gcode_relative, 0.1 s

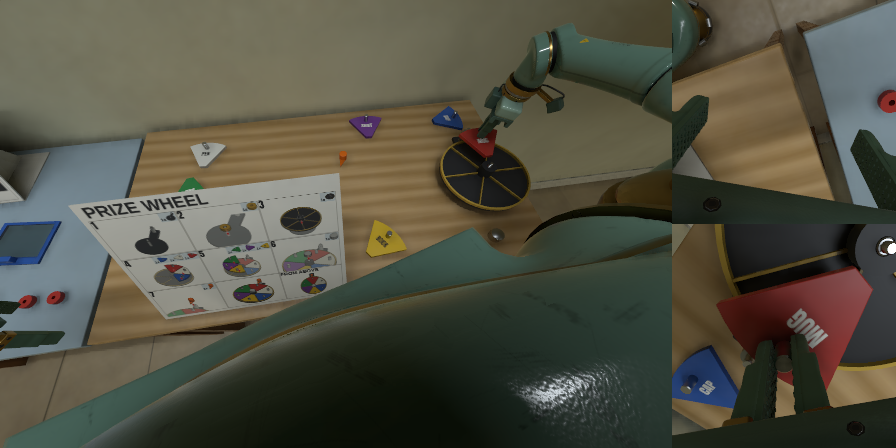R 418 -614 100, 8 -2 -100, -68 73 -7, 13. L 352 471 126, 0 0 -100, 74 67 0, 110. Base. Camera 116 -25 568, 39 -17 -90, -40 -91 0

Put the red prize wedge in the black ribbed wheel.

T1 G91 G1 X0.1 Y-0.1 Z-4.8 A0.0 B0.0 C0.0 S0.0
